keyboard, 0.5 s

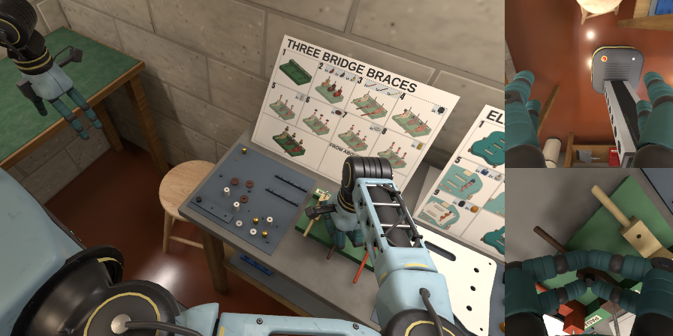R 207 664 309, 0 100 0, -20 0 98, 0, tips 19 -5 107, 19 5 106, -19 10 109, -19 -10 109. L -392 506 500, 0 100 0, 86 0 -52, 112, tips 19 66 131, 19 -66 131, -19 -66 131, -19 66 131. Base. Camera 1553, 2 81 59, 100 -2 0

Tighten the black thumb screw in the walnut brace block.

R> z16 thumb 0 -18 9 index 0 22 13 middle 0 23 14 ring 0 -23 14
